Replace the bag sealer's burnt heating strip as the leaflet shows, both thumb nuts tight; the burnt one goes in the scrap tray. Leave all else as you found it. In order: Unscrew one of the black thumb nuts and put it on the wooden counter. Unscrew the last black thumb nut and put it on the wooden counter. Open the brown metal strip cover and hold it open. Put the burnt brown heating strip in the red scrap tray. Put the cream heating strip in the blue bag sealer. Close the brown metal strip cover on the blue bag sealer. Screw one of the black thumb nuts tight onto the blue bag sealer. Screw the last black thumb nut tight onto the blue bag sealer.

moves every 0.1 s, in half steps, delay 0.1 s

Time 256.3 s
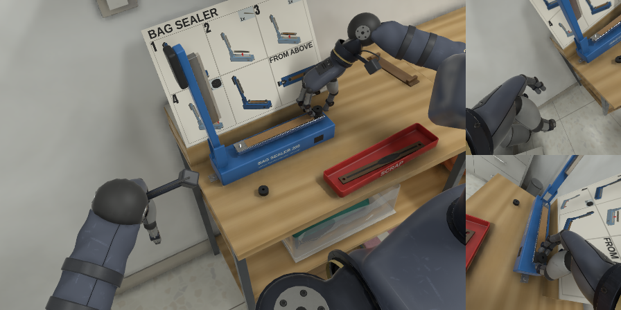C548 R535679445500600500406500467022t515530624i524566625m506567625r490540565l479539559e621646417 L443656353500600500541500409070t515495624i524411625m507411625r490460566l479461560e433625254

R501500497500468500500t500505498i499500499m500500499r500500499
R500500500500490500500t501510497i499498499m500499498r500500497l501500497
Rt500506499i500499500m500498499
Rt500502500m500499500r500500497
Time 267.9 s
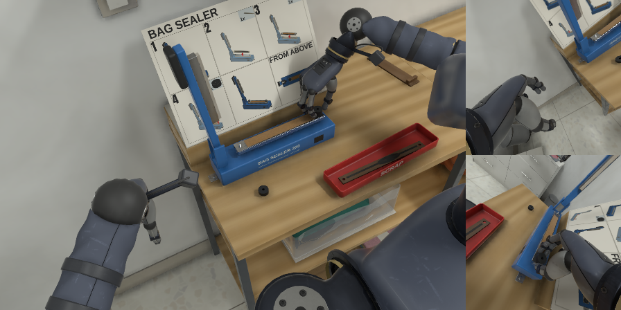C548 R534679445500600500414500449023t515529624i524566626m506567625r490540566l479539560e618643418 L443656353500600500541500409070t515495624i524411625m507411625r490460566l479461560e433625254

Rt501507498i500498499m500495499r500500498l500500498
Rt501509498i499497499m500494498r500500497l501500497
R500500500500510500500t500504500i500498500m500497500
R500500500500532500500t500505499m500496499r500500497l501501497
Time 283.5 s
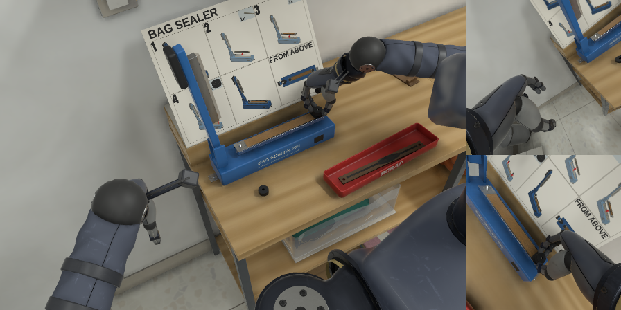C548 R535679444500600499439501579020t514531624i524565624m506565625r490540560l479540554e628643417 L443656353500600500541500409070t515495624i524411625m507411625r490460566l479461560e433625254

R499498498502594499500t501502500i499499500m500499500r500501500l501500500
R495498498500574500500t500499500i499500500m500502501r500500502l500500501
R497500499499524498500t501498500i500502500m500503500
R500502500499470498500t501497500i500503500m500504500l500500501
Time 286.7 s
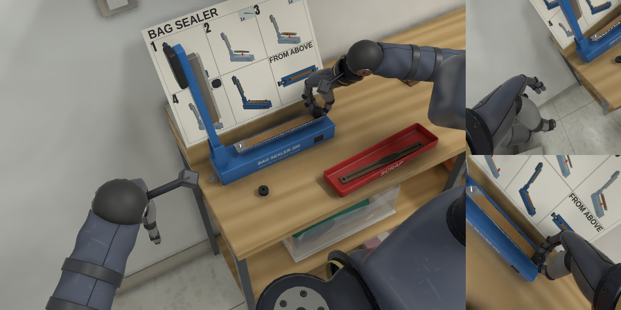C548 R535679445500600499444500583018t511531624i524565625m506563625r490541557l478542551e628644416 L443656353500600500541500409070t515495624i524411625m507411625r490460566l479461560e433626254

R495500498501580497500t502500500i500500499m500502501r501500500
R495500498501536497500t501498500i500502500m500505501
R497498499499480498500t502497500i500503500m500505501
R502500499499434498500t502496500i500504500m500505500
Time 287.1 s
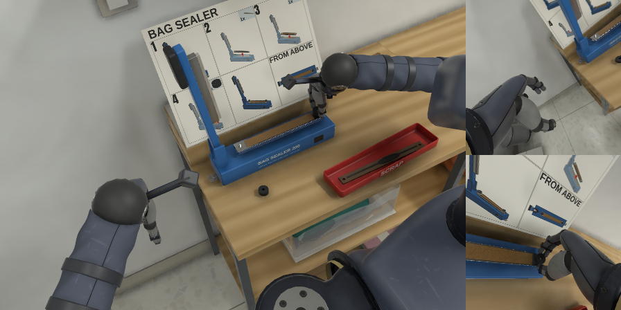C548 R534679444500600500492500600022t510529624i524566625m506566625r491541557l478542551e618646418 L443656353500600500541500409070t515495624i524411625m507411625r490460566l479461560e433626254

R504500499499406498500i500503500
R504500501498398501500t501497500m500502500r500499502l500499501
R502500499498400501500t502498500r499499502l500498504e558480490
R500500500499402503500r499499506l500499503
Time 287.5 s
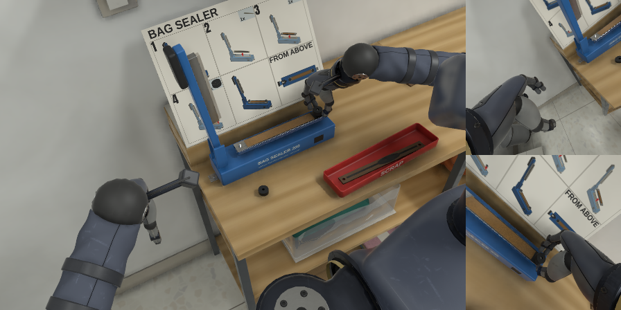C548 R535679444501600500431501572029t512525624i524569625m506570625r491541558l478541552e631644416 L443656353500600500541500409070t515495624i524411625m507411625r490460566l479461560e433625254

R501498502499406503500t502499500r499500504l501499506
R501500502499408503500t502501500i500499500m500498500r500500507l501499505
R499500503501406502500t502503500m500499500r500500504
R499502503500406500500t501501500m500498500r500500503
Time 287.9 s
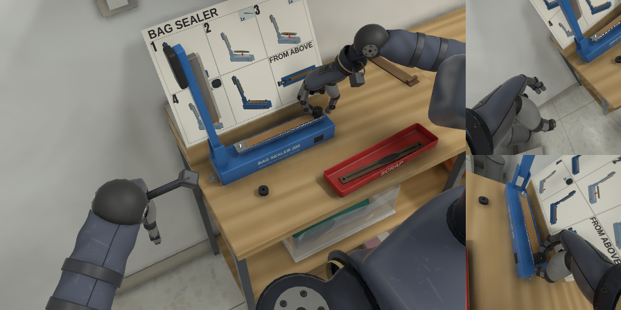C548 R535679444501600500401501510029t515525624i524569625m506569625r490540564l479539558e630644416 L443656353500600500541500409070t515495624i524411625m507411625r490460566l479461560e433625254

R499500503498412501500t500503500i500497500m500495500l500500501
R498498501498424501500i500497500
R500498500501450502500i500497500e460490508
Rt500502501i500497501m500501500
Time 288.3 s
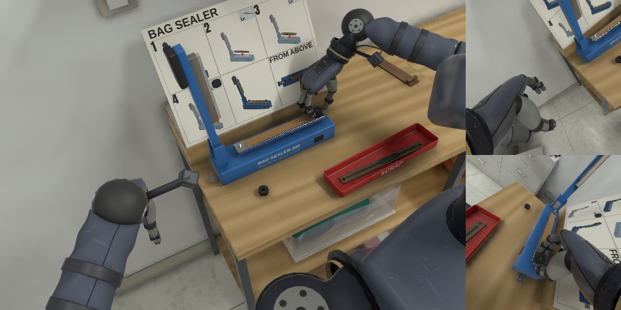C548 R534679445500600500413500452023t515528624i524566625m506565625r490540566l479539560e619644418 L443656353500600500541500409070t515495624i524411625m507411625r490460566l479461560e433625254

R502500499502496499500t500499500i500501500m500499499
Rt500504499i500499499m500497499r500500498l500500498
Rt500503499r500500497
Rt501507498i499497499m500495498l501500497
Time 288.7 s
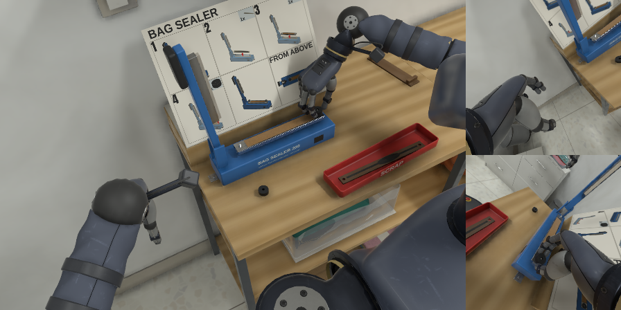C548 R534679445500600500415500448021t515529624i524565625m506565625r490540565l479539559e618643418 L443656353500600500541500409070t515495624i524411625m507411625r490460566l479461560e433625254

Rt501509498i499496499m500494498r500500497l501501497
R502500499500510500500t501513497i499495499m499493498r500500497
R502500499500524500500t501515496i499494499m499492497l501501498
R502498499500532500500t502516495i499494498m499491496r500500497l500500498
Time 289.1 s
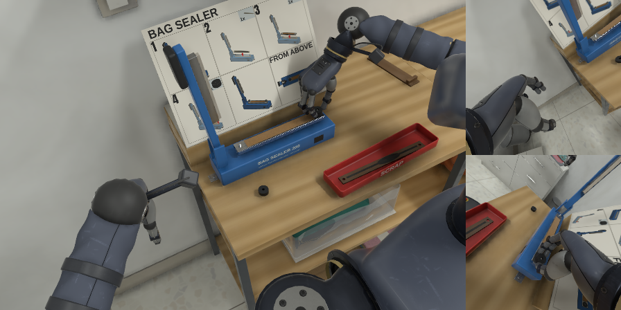C548 R534679445500600500412500452019t515530624i523564624m506564625r490540561l479540555e619643418 L443656353500600500541500409070t515495624i524411625m507411625r490460566l479461560e433625254

R500498500500536500500t503516495i499493498m500490496l500500498
R500500500500536500500t505519493i499492497m500488495r500501497l500500498
R500498500500536500500t506522492i499491497m500487494l500501498
R501498502500530500500t507523491i498491497m499486494r500501498l500501498
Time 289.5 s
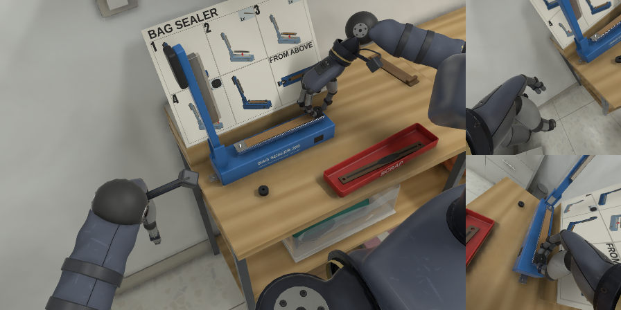C548 R534679444500600500402500480018t512531623i524563624m507565625r490541558l479540553e627644417 L443656353500600500541500409070t515495624i524411625m507411625r490460566l479461560e433625254

R501498502501520502500r500501498
R501498502501514502500t508523492m499485494l500501499
R501498502500512500500
R501498502500512500500t509523491r499502499
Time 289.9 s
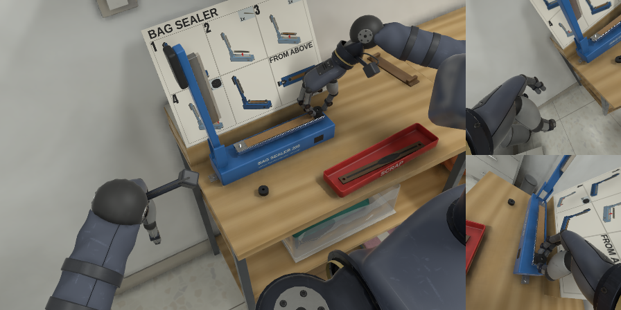C548 R535679444500600500400500491018t511531623i524563624m507565625r490542556l478541551e629644416 L443656353500600500541500409070t515495624i524411625m507411625r490460566l479461560e433625254

R501498502500512500500
R501500502500514500500
R501500502500514500500
R501498504500512500500
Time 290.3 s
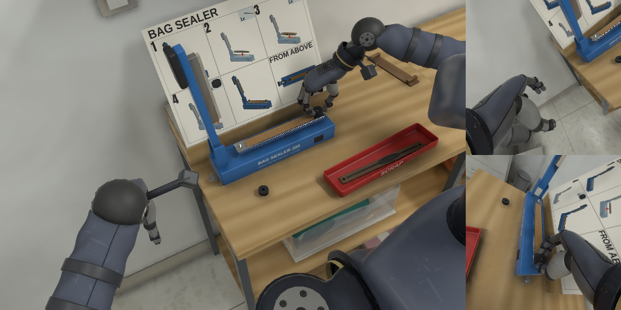C548 R534679444500600500400500501018t514531623i523563624m507565625r489543556l478542551e631644416 L443656353500600500541500409070t515495624i524411625m507411625r490460566l479461560e433625254

R501500504500512500500
R501500504500514500500e506492500
R501498504502514499500t508523491
R501498504502518499500m498484492
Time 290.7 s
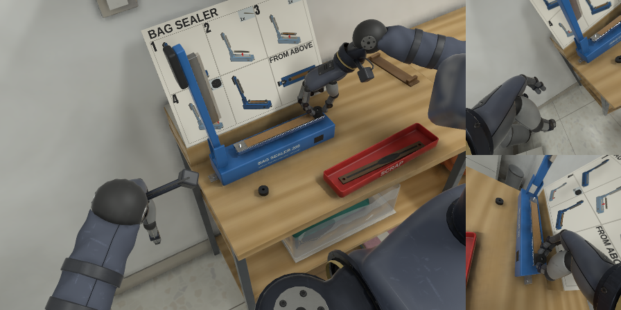C548 R534679444500600500400500510018t514531623i523563624m507565625r489543556l478542551e632643416 L443656353500600500541500409070t515495624i524411625m507411625r490460566l479461560e433625254

R501498504500528500500
R501498502500526500500
hold
hold
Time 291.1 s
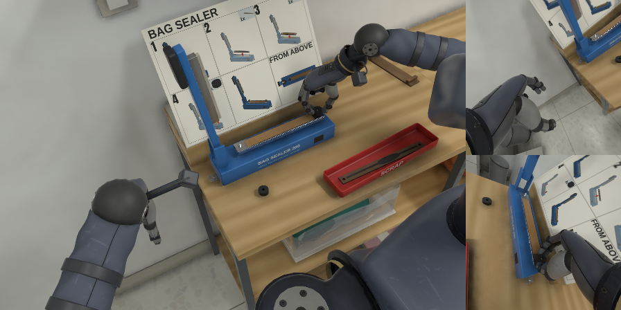C548 R534679444500600500403500524017t513531623i524563624m506564625r489543556l478542551e633642415 L443656353500600500541500409070t515495624i524411625m507411625r490460566l479461560e433625254

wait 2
Rt507516495i499494498m499490496
Rt502505499i500498500m500497499
Rt500499500i500501500m500501500
Rt500498500i500502500m500502500
Rt500497500i499503500m500503500
Rt500496500i499504500m500504500
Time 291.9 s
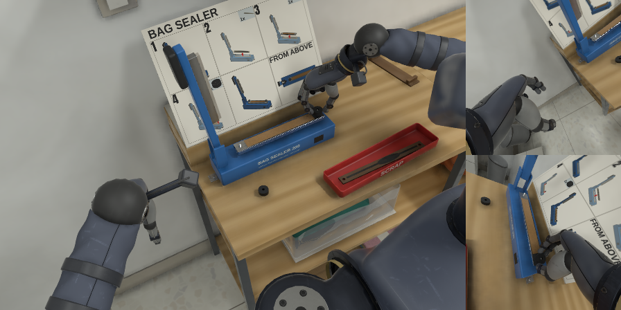C548 R534679445500600500403500524023t513529623i524565625m506566625r489543556l478542551e633642415 L443656353500600500541500409070t515495624i524411625m507411625r490460566l479461560e433625254

Rm500503500
Ri500502500
R500498500t501497500m500501500r500499502l500500502
R502484499i500501500r500498506l501498505
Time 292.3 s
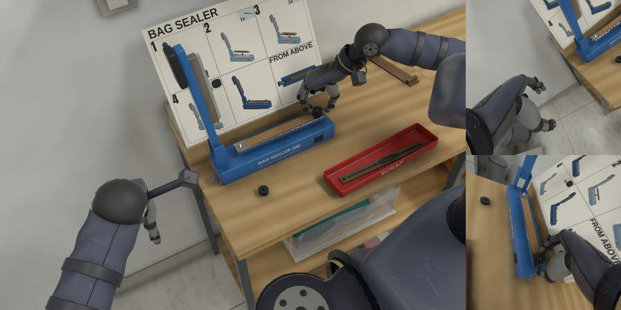C548 R535679445500600500403500525029t513525623i523568625m506569625r490543556l478542551e633642415 L443656353500600500541500409070t515495624i524411625m507411625r490460566l479461560e433625254

R498468494500502500500t502498501i500502501r500498504l500499503
R488458483500508500500r500498507l501498505
R474456467500514500500t501499501i500502501m500502501l501499504
R456472446500522500500i500501500r500499505l501499504
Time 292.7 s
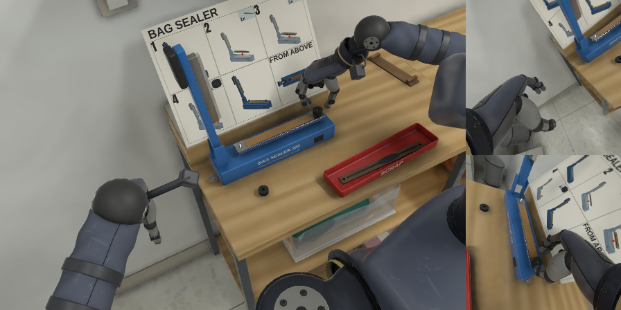C548 R533672442500600500404500529032t515523624i523570625m506570625r490540562l478540556e632640416 L443656353500600500541500409070t515495624i524411625m507411625r490460566l479461560e433625254

R442490431500528500500t500499500i500501500m500502500e458486513
R439502422500530500500l500500501
R438504420499532498500t500499500i500501500
R437504423500532500500
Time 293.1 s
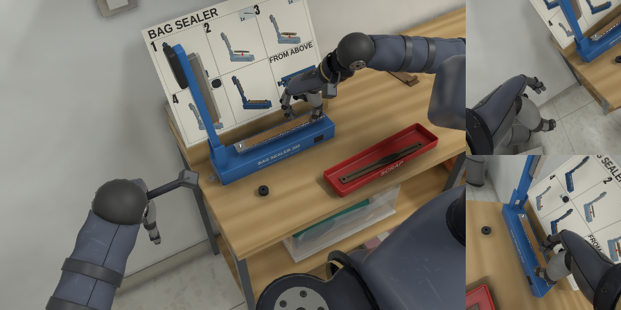C548 R519670425500600500414500551035t515522624i523572626m506572625r490540566l479539559e619637419 L443656353500600500541500409070t515495624i524411625m507411625r490460566l479461560e433626254

R437502424500532500500t500499500i500501500m500501500
R437504424500532500500
R439508424500532500500t500499500i500501500
R440514426500530500500
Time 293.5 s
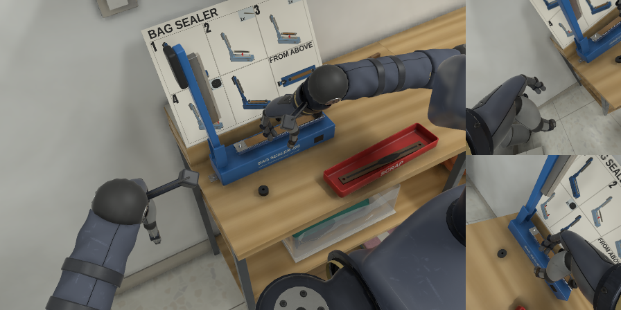C548 R507671410500600500426500568037t514521624i523572626m506573625r490540566l478539559e604637420 L443656353500600500541500409070t515495624i524411625m507411625r490460566l479461560e433626254

R445524433500528500500e405504478
R459538451500520500500
R476548473500512500500
R491558486
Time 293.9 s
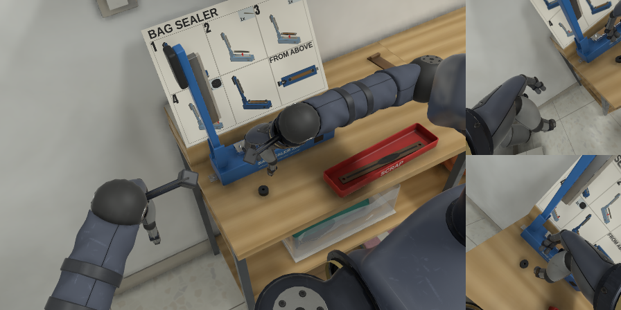C548 R496679398501600500440500580037t514521624i524573626m506573625r490540566l478539559e582641415 L443656353500600500541500409070t515495624i524411625m507411625r490460566l479461560e433625254

R497558492498502501500
R501544496
R501526497
R502514499
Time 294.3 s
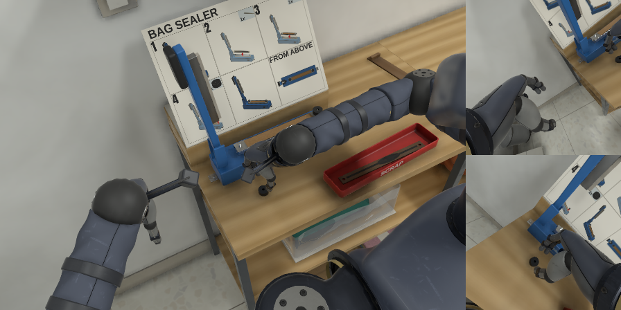C548 R495688396500600500441501581037t514521624i524573626m506573625r490540566l478539559e582646413 L443656353500600500541500409070t515495624i524411625m507411625r490460566l479461560e433625254

hold
R500502500
hold
hold
R500502500i500499500
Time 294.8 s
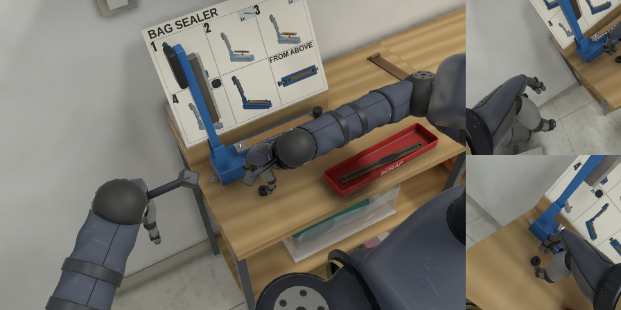C548 R495689396500600500441501581037t514521624i524573626m506573625r490540566l478539559e582647413 L443656353500600500541500409070t515495624i524411625m507411625r490460566l479461560e433625254

R503512503
R504524505t501501500
R503528503t501505499i500498499m500498499r500500499
R501526502t500502500i500498500m500497500r500501500e502506499
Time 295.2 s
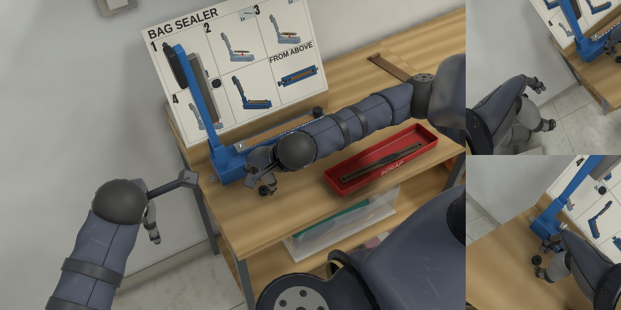C548 R496694397500600499441501581035t515522624i523572625m506573625r490540566l478539559e583649413 L443656353500600500541500409070t515495624i524411625m507411625r490460566l479461560e433625254

R500522500t500503500i500498500m500499500
R500518500t500506499i500497500m500498500r500501498l500500498
Rt500499500i501500500m500499500r501500500l501500500
Ri500501500r500500501
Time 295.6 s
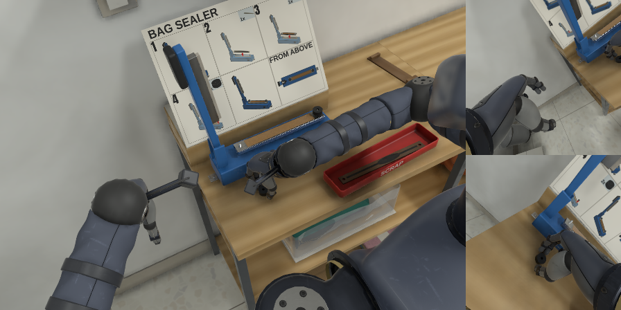C548 R496698397500600499441501581028t515527624i524569625m506570625r490541565l478539558e584651413 L443656353500600500541500409070t515495624i524411625m507411625r490460566l479461560e433625254

hold
Rt500503500i500495500m500496500l500500501
Rt500504500i500495500
R502500499t500504500i500495500m500496500
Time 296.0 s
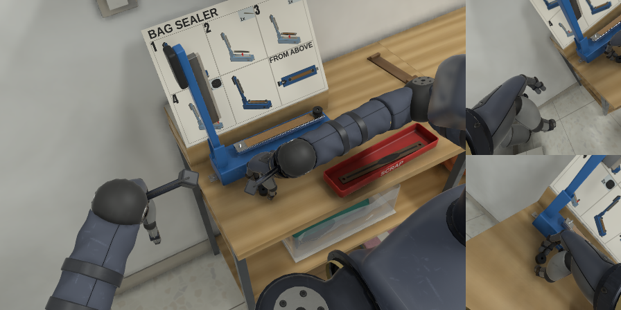C548 R496698397500600499441501581028t515525624i524568625m506568625r490541566l479539560e584650413 L443656353500600500541500409070t515495624i524411625m507411625r490460566l479461560e433625254

Rt500503500i500495500m500496500
Rt500503500m500496500
Rt500501500
Rt500503499i499499499m500500499r500500499l500500499
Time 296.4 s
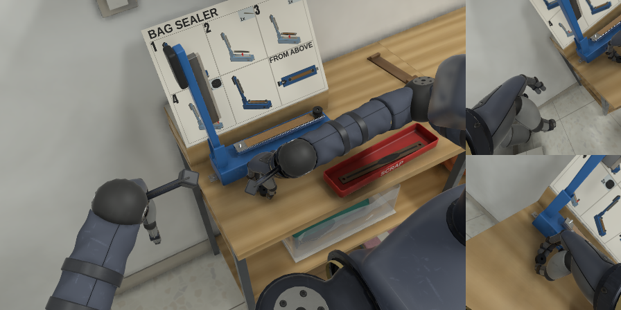C548 R496697397500600500441501581022t515527624i524563626m506564625r490541566l479539560e584651413 L443656353500600500541500409070t515495624i524411625m507411625r490460566l479461560e433625254

Rt501508498i499498499m500498499r500500497l500500498
Rt501512497i499496498m500497498l501500497
Rr500500497
Ri499494499m500495499r500500497l501501497
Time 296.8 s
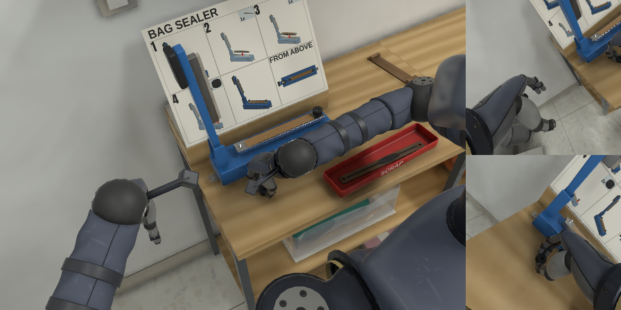C548 R496698397500600500441501581020t515530624i524564625m506564625r490541564l479539557e584651413 L443656353500600500541500409070t515495624i524411625m507411625r490460566l479461560e433625254

R500488500t501508498i499495499
R500466500t501507498m500496499r500500497l500500498
R500438500t501506499i500496499r500500497l500500498
R498412501m500497499l500500498
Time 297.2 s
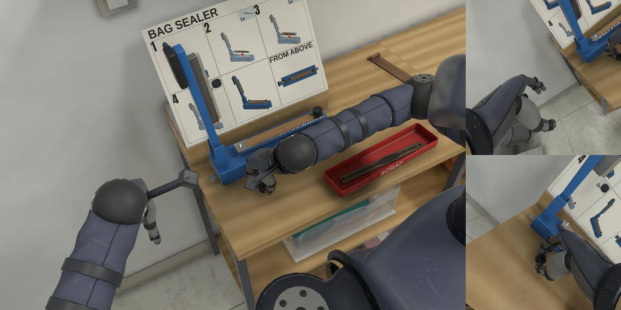C548 R496690397500600500441500581020t515529624i523563625m506564625r490540560l479540555e583647414 L443656353500600500541500409070t515495624i524411625m507411625r490460566l479461560e433625254

R492398513500502500500t501506499i500497499r500501497l500501498e486442507
R486402532500506500500m500498499l500501498e487440507
R476426557500510500500e488454502
R465458580500514500500t501506499r500501499e484472497
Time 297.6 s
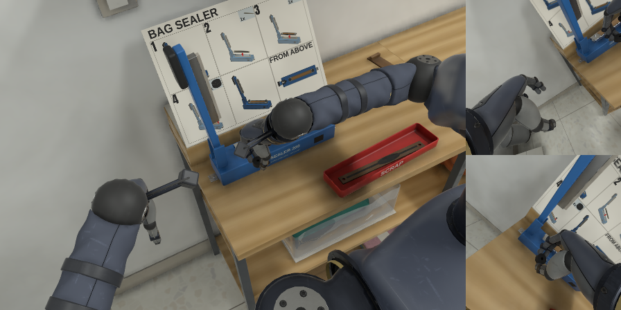C548 R493670404500600500444500583020t515529624i524563625m506564625r490541558l478541552e580636415 L443656353500600500541500409070t515495624i524411625m507411625r490460566l479461560e433625254

R460484586502516499500e481482494
R463498576500514500500r500501500e476490492
R472504554500510500500l500500501
R481512526
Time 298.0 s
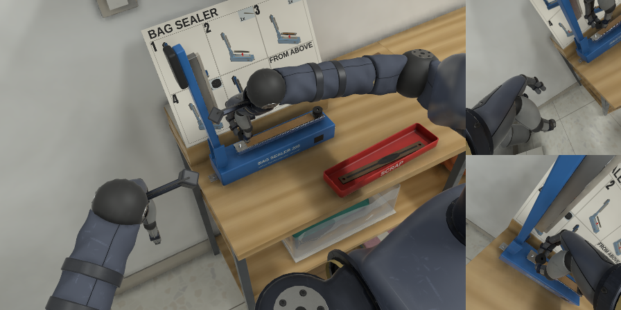C548 R485669420501600499453501588020t515529624i524563625m506564625r490542557l478541552e576633413 L443656353500600500541500409070t515495624i524411625m507411625r490460566l479461560e433626254

R487514507503502501500
R494510500
hold
hold
